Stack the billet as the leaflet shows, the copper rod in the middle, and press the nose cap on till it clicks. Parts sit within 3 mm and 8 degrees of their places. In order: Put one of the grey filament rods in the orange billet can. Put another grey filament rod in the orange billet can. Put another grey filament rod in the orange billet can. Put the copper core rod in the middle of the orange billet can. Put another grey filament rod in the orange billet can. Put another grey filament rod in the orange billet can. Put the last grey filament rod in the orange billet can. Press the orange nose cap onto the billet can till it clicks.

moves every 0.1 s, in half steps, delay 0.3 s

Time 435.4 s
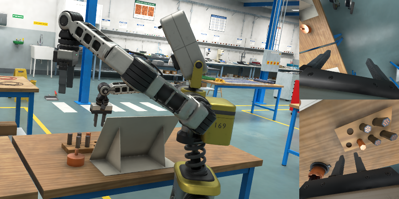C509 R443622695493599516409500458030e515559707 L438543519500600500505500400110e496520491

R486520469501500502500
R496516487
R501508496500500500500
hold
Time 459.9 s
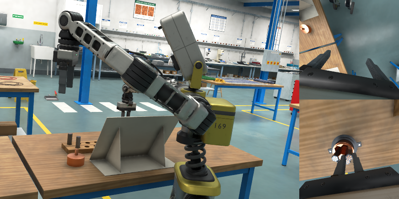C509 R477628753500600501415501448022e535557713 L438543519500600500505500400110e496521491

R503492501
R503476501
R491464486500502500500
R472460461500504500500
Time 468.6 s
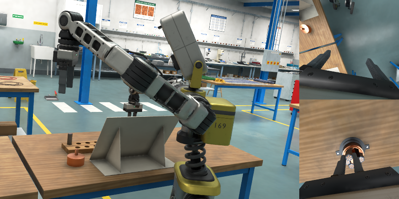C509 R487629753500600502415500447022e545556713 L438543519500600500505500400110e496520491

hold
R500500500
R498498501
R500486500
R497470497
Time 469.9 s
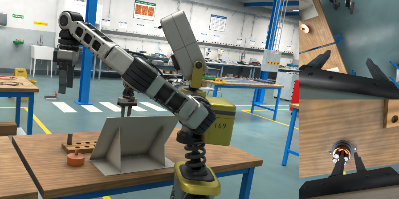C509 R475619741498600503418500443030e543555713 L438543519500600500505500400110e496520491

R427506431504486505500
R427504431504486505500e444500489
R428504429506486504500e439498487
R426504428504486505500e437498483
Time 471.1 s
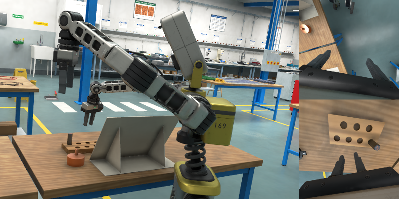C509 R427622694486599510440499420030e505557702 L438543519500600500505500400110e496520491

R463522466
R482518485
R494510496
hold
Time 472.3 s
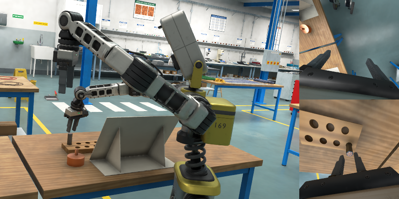C509 R411628678483598511446500416030e489561688 L438543519500600500505500400110e496520491

R499510498
hold
hold
R500500500
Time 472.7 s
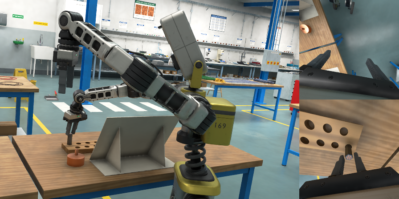C509 R410632678483598512445500417030e488563687 L438543519500600500505500400110e496520491

R500500500500500500470
hold
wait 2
R500496500
R500476500
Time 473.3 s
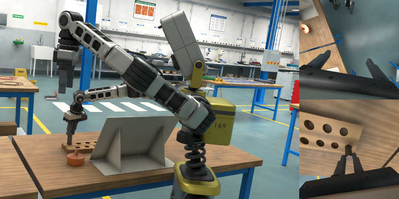C509 R410632678483598512445500416021e488563687 L438543519500600500505500400110e496520491

R501448502
R512428511e513462521
R528422527500502500500
R547438546500506500500
R562458560500510500500
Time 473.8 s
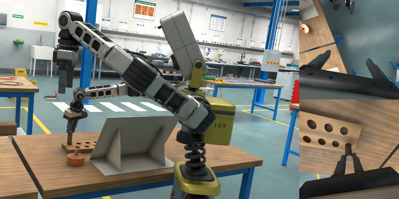C509 R410627678483598512445500416022e489561687 L437544519500600500505500400110e496520491

R571476569500512500500
R572482571498514501500
R569486570499514498500
R569486570499514498500
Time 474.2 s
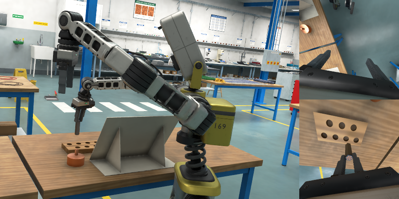C509 R420614687483598513442500419022e499554697 L438543519500600500505500400110e496521491

R569488570500516500500
R570488572500516500500
R570488572500516500500
R571488569500516500500
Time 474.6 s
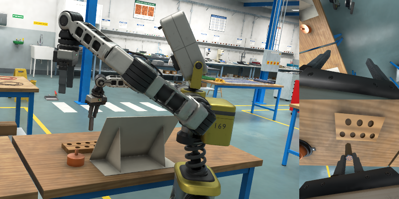C509 R435611703485598513433500425022e515554707 L437543519500600500505500400110e496521491

R574488570502516499500
R574488572502516499500
R572488571500514500500
R571490569500512500500
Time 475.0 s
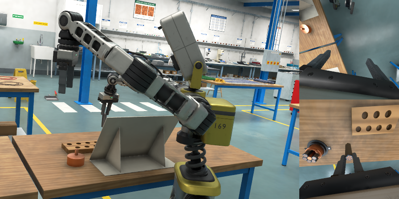C509 R451609718486598515425500434022e530555712 L438543519500600500505500400110e496521491

R571494569500512500500
R566498567500512500500
R557502559500508500500
R545504546500504500500
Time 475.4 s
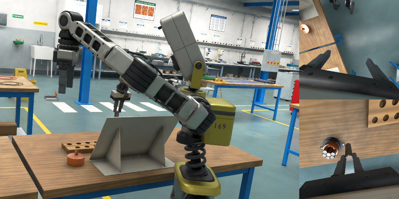C509 R467607734488598517418500443022e545556713 L438543519500600500505500400110e496521491

R532502532
R518500517
R509498508
hold
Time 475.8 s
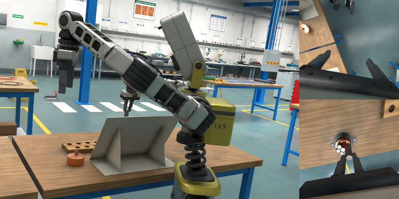C509 R479608747489598517415499448022e553557713 L438543519500600500505500400110e496521491

hold
R500508500502502499500
R502520499e502508499 Le499500498
R502530499
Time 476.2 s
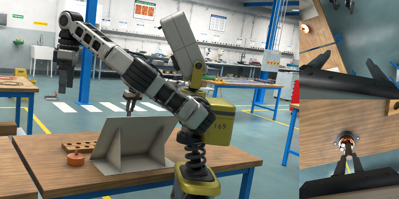C509 R482608750489598517415500448022e555557713 L438543519500600500505500400110e496521491

R502536499
R502536499
R499534498
R499542498
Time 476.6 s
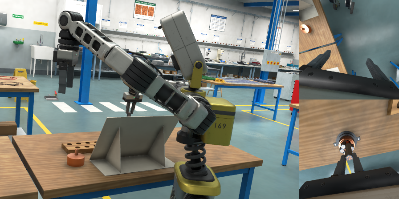C509 R482612750489598518414500449022e555558712 L438543519500600500505500400110e496521491

R502548499
R502538499
R502524499
R502510499500500500500
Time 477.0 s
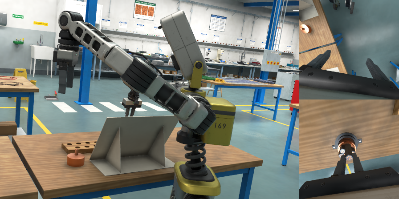C509 R482621750489598518414500449022e554557713 L438543519500600500505500400110e496521491

hold
hold
R500500500500500500518
hold
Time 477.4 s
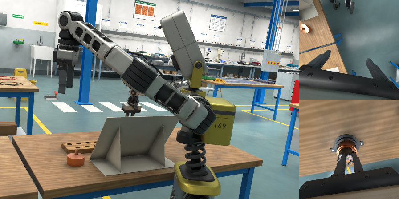C509 R482627750489598518414500449022e553557713 L438543519500600500505500400110e496521491

hold
hold
R500498500
R500484500
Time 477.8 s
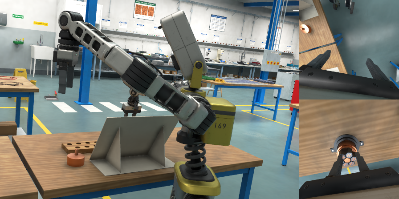C509 R482627750489598518414500449040e553557713 L438543519500600500505500400110e496521491

R499468496
R489460472500504500500
R476460447500508500500
R465474425499510498500e485502501
R460492412499514498500e475502502
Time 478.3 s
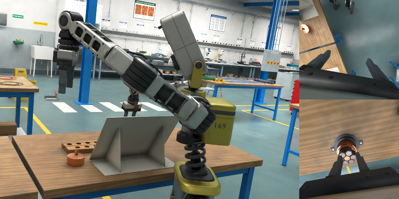C509 R482624749489598518414500448040e554557713 L438543519500600500505500400110e496521491

R458502404500516500500e467500502
R460504404500518500500
R460504404498520501500
R459506406498520501500
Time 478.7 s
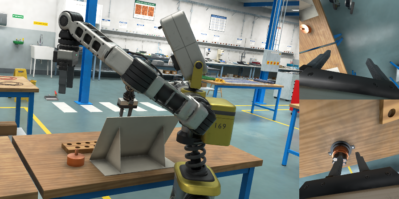C509 R475618734491598519410500456040e551557713 L438543519500600500505500400110e496521491

R457506407500520500500
R454502406500522500500
R455502403498524501500
R459502402498522501500e418494483
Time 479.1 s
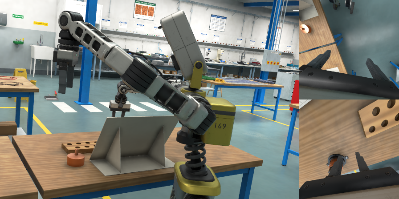C509 R466619713493598520405500469040e541556713 L438543519500600500505500400110e496521491

R460502404500522500500e417492477
R459502406500522500500e416494469
R459504408498522501500e419498464
R459508408498522501500e419500457
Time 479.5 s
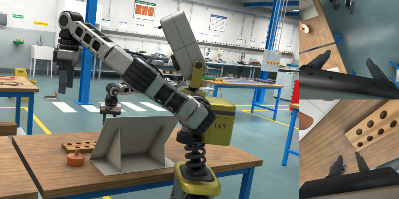C509 R457620692497598521401500485040e524556710 L438543519500600500505500400110e496521491

R457508407500522500500e418502449
R453504404500522500500e419502440
R453500404498520501500e426502436
R456500405498518501500e431502430
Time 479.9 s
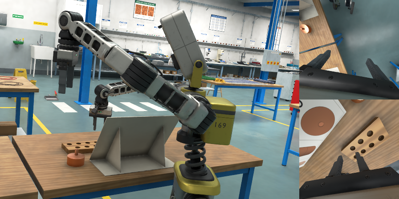C509 R448621671500598521400500502040e505555702 L438543519500600500505500400110e496520490

R458506404500516500500e437504424
R459512408500514500500
R466524423499512503500
R474534441499510503500
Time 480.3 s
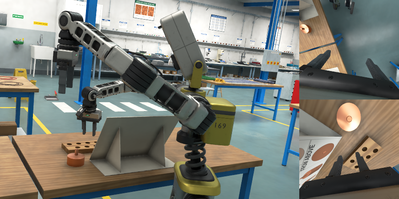C509 R438621650504598520402500518040e488555687 L438543519500600500505500400110e496521491

R487532466
R496524487
R499512498
R501504502500500500500
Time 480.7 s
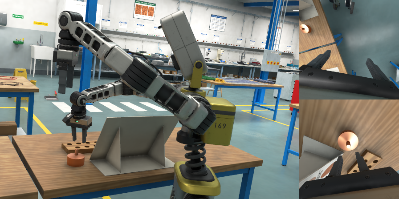C509 R430626633506598520404500527040e478559671 L438543519500600500505500400110e496521491

hold
hold
R500500500
hold
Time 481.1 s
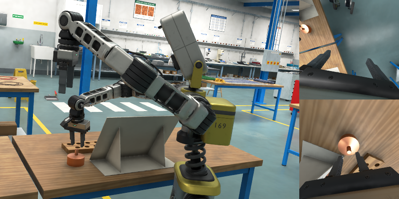C509 R430630631506598520404500528040e477560670 L438543519500600500505500400110e496521491

R500508500
R500520500
R500532500
R500544500
R500544500
R501532502
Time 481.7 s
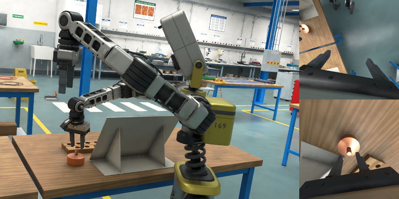C509 R430633632506598520404500528040e477561669 L438543519500600500505500400110e496521491

R501518502
hold
hold
hold
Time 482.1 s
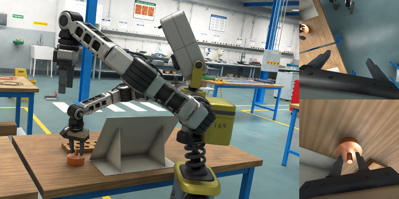C509 R430641632506598520404500528040e477565668 L438543519500600500505500400110e496521491

R500500500500500500460
hold
hold
hold
R502492499
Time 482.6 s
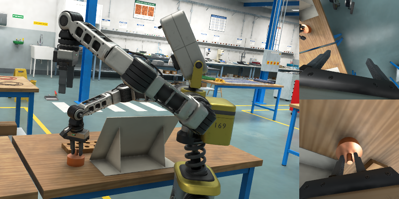C509 R430641632506598520404500528016e477566668 L438543519500600500505500400110e496521491

R502480499
R496454508
R495428523
R498422545
R502436571
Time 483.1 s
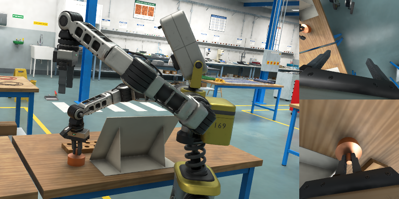C509 R430640632506598520404500528016e477565668 L437544519500600500505500400110e496521491

R511456589
R521470596
R530478597
R532482597
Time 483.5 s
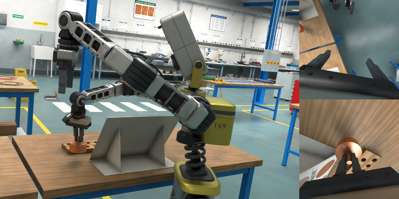C509 R430625641506598520404500528016e481558677 L438543519500600500505500400110e496521491

R536484596
R539486592
R543484591
R547482590
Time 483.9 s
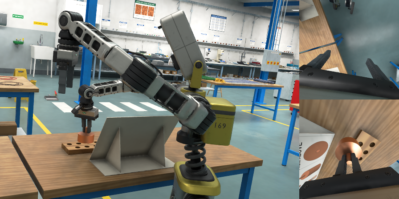C509 R436620663506598520404500528016e492556691 L438543519500600500505500400110e496521491

R549484591
R549486591
R551486591
R552484588
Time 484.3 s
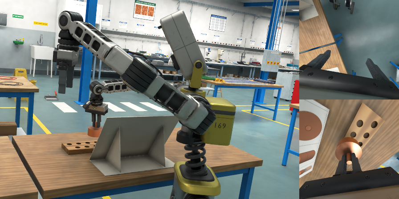C509 R445618683506598520404500528016e507555703 L437543519500600500505500400110e496521491

R552484588
R550486587
R550488587
R550490587
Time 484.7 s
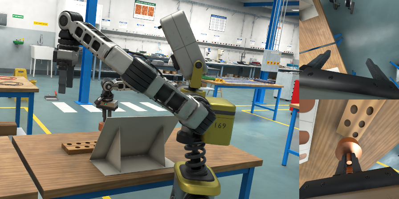C509 R456615704506598520404500528016e523555710 L437543519500600500505500400110e496521491

R548492589
R547494590
R545496591
R546502588
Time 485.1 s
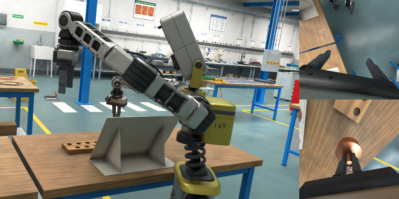C509 R468613726506598520404500528016e538556713 L438543519500600500505500400110e496521491

R542504581e519506500
R533502569e508508499
R521498552
R513498534
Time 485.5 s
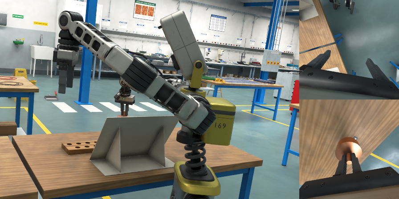C509 R477613743506598519404500528016e543556713 L438543519500600500505500400110e496521491

R508498516
hold
R500496500
hold
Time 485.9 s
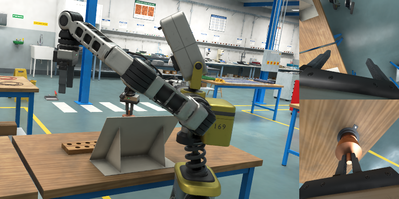C509 R483614755506598520404500528016e544557713 L438543519500600500505500400110e496521491

hold
R497508499
R496522499
R498530501
R500532500
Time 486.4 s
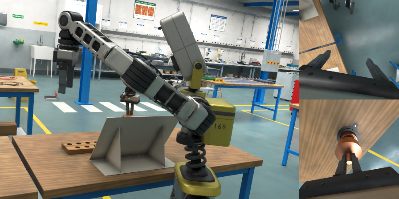C509 R483614756506598520404500528016e544557713 L438543519500600500505500400110e496521491

R500526500
R497520499
R500514500
R500514500
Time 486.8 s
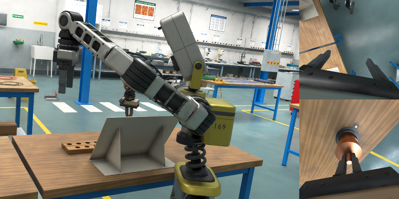C509 R482622756506598520404500528016e543557713 L438543519500600500505500400110e496521491

R500512500
R499512498
R499514498
R497518499
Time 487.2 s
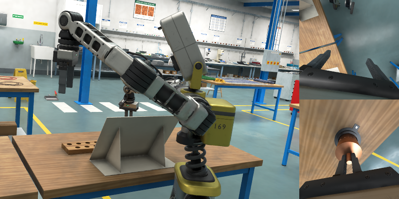C509 R482626757506598520404500528016e542557713 L438543519500600500505500400110e496521491

hold
hold
R497508499
R497502499
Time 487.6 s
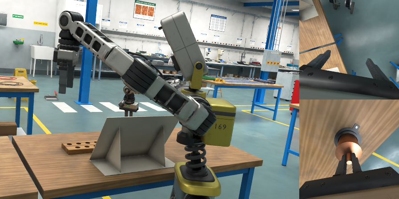C509 R482626757506598520404500528016e541557713 L438543519500600500505500400110e496521491

R497496499
R497494499
R497492499500500500500
hold
hold
